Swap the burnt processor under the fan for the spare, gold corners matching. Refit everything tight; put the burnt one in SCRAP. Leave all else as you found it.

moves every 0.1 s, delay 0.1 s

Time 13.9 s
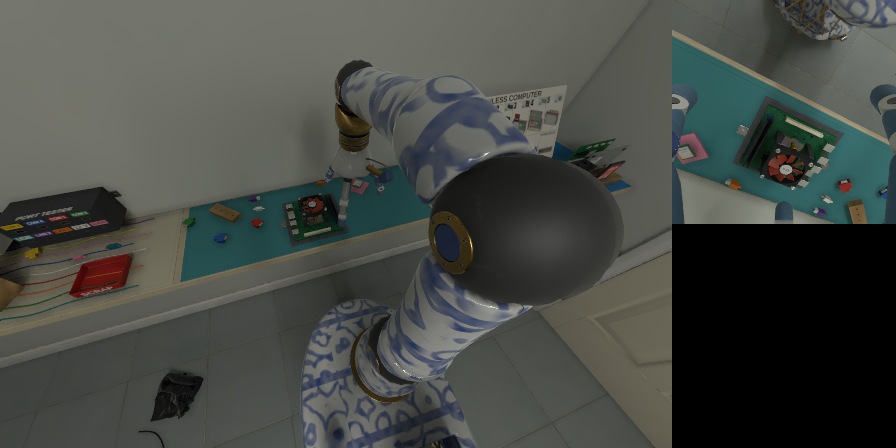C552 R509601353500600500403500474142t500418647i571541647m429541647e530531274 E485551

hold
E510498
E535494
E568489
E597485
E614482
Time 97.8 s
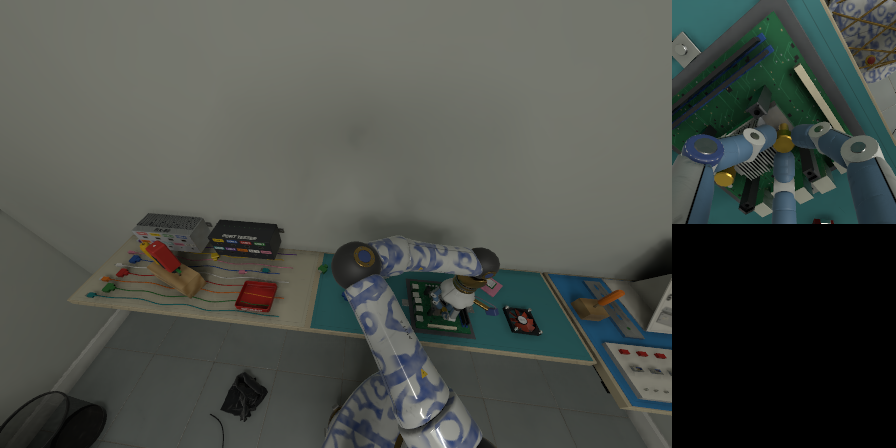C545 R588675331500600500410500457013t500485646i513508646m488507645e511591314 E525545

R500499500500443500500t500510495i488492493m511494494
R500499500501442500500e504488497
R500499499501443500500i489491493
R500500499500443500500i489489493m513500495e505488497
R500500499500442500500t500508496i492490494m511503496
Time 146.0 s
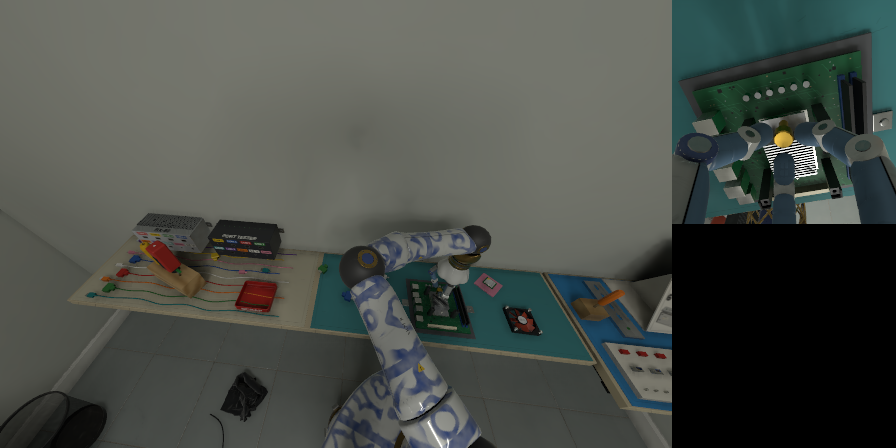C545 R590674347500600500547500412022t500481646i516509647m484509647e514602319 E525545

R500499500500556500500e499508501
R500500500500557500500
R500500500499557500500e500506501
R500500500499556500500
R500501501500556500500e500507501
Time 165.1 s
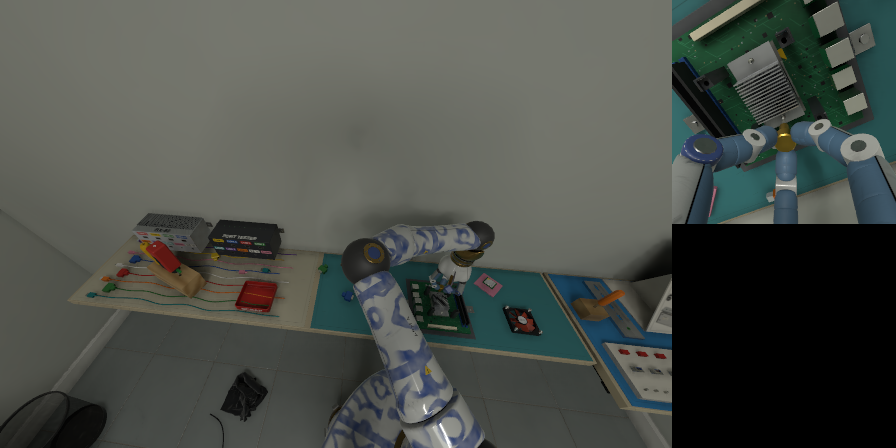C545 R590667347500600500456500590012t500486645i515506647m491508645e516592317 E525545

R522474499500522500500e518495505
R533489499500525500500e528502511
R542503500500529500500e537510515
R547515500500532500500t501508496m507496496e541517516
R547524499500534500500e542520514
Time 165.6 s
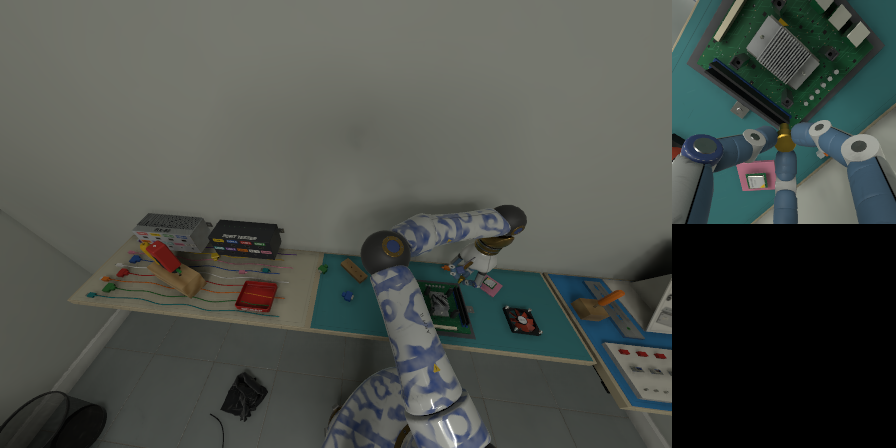C545 R604657347500600500499500600012t500486645i515507646m491508645e528591320 E525545

R543530499500534500500e539522511
R538534499501533500500e534524508
R529534500501527499500t501508496i485492491m506497497e527524506
R517530500501518499500
R506521500501510499500
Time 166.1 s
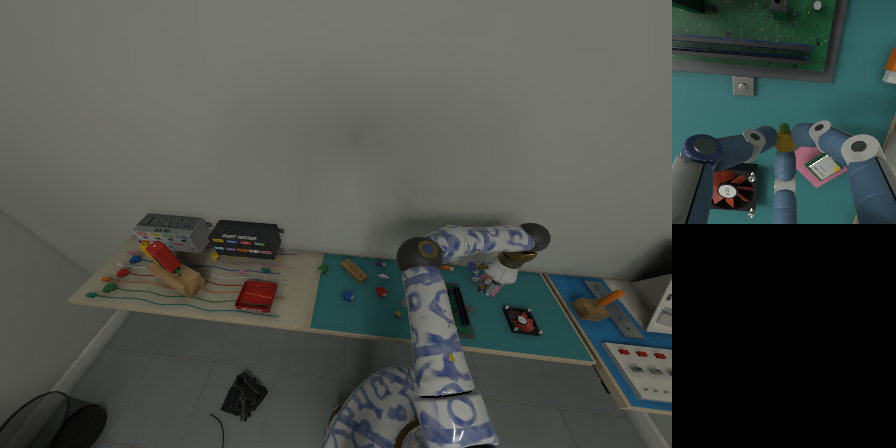C545 R626675347499600500558501581012t500486645i514507646m490507645e549605326 E525545

R501509500
R500502500500501500500
R500500500500500500500
hold
R499502500
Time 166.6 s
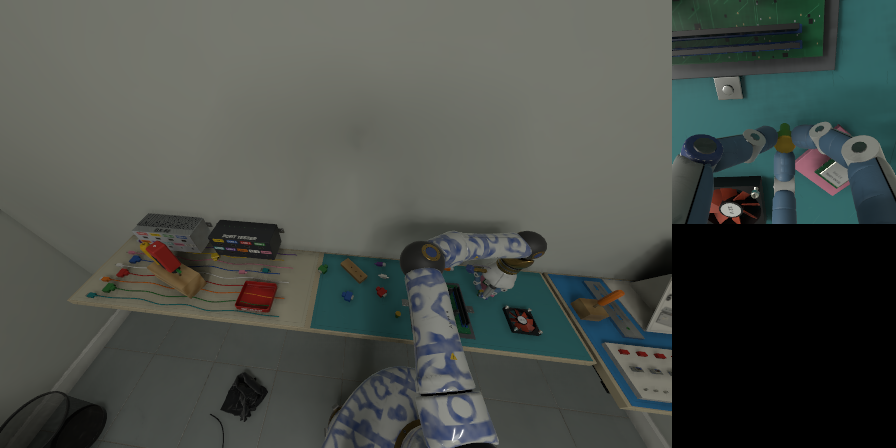C545 R627679347500600500563500577012t500486645i513508646m489507645e550606326 E525545

R499507499
R500509499
R500507500
R500505500
hold
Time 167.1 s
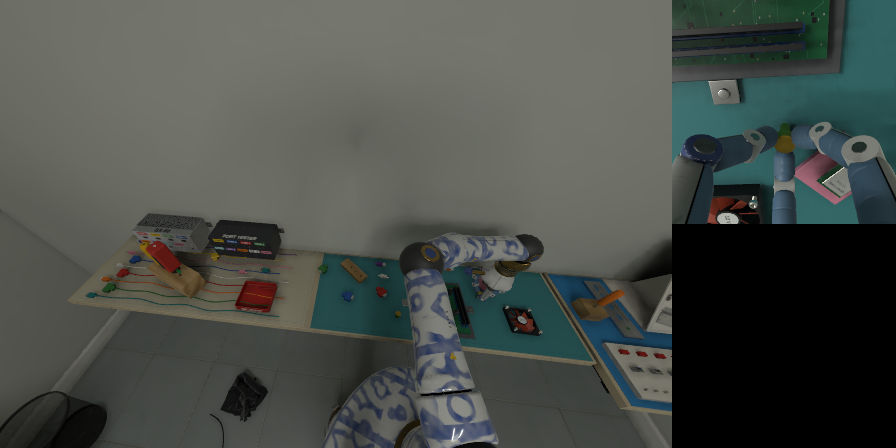C545 R627682347500600500563500578012t500486645i513508646m489507645e550608326 E525545

hold
Rt501506497i489493494m505498498
Rt500502499i496497498m502499499
Rt500499500i501500500m499500500
Rt500499500i501501500m499501500
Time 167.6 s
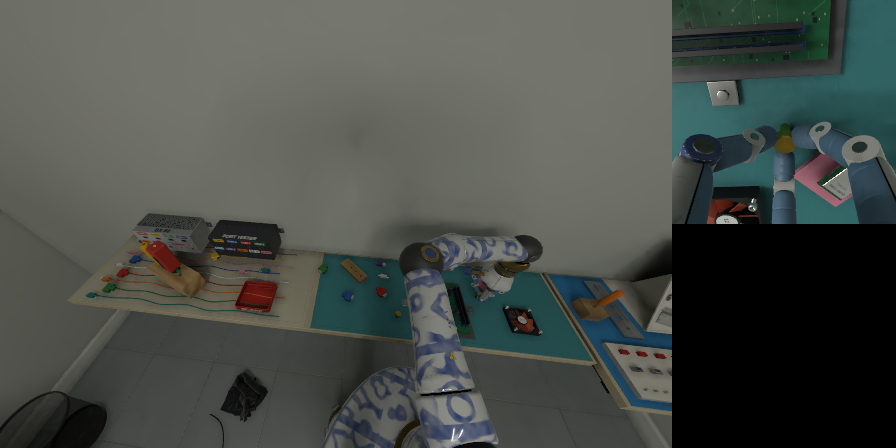C545 R627682347500600500563500578014t500485645i514508646m489507645e550608326 E525545

Rt500498500i501501500m498501500
Rt500498500i502501500m498502500
R500499500t500494500i505503500m493504500
R500497500t500488501i510505500m488507501
R500495500t500483501i514508500m484509501
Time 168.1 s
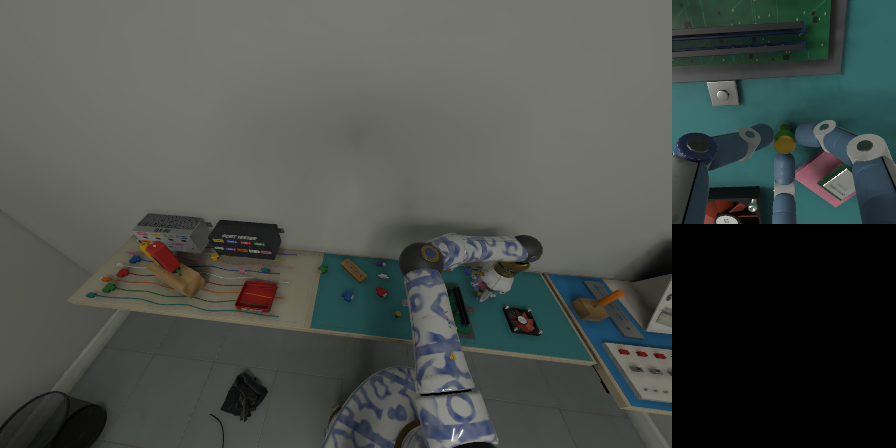C545 R627682347500600500563500578027t500478646i519511646m482511646e550607326 E525545

R500492500t500481501i516509500m482510501e499500500
R498485499500498500500t500486500i513508500m486508500
R493480497500495500500
R482478494500490500500i504502500m496502500
R470479492500486500500
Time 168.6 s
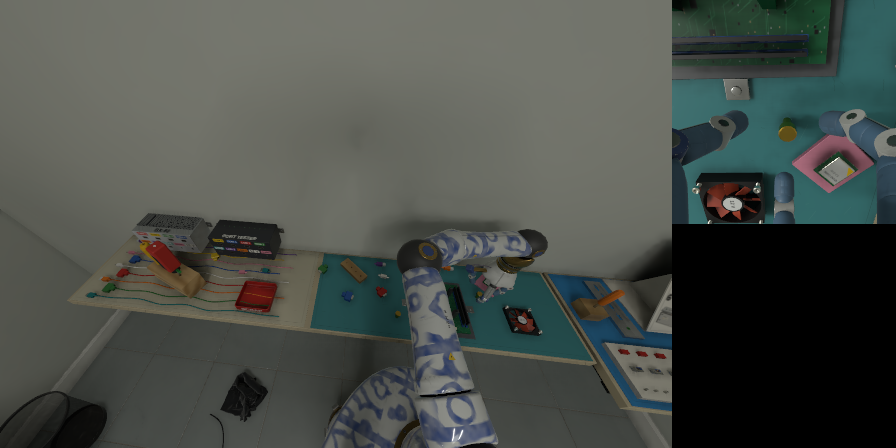C545 R625675346500600501559500581066t500459646i535521646m465521646e547605326 E525545

R459481489500483500500e459486493
R453484487499482500500e453488490
R450489486499481500500e452488486
R451494485499481500500e454489483
R458500487499483501500e461493484
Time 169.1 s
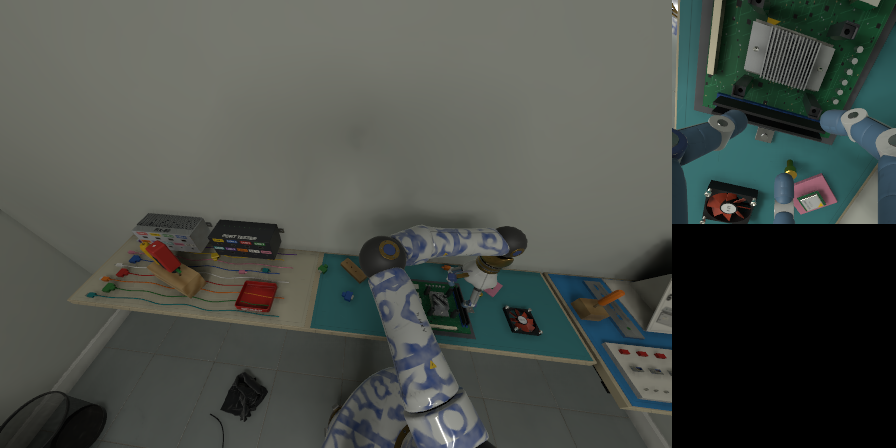C545 R599666339501600501526499597067t500458646i536521646m464521647e520595319 E525545

R466505490499487501500e470498487
R479511494499491501500
R489514497499494500500
R496510499
hold
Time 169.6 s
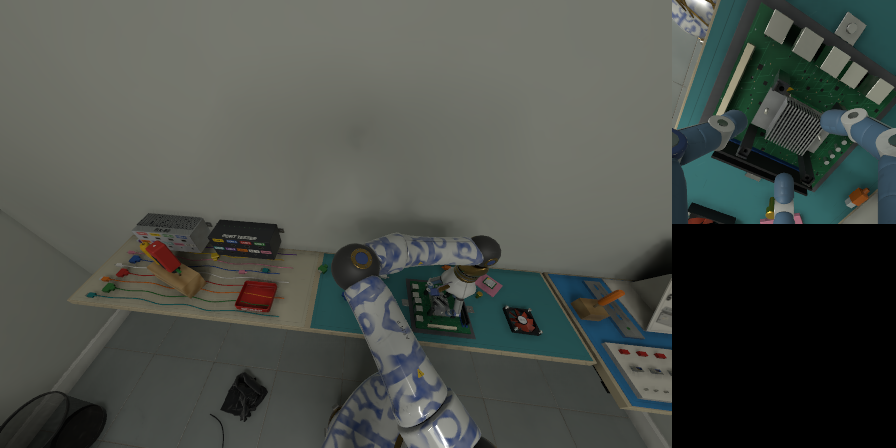C545 R588671336501600500510500599067t500458646i536521646m464521647e511595315 E525545

hold
hold
R502511500
R503521500e504512505
R502521500e504513505
R500514500e503508503
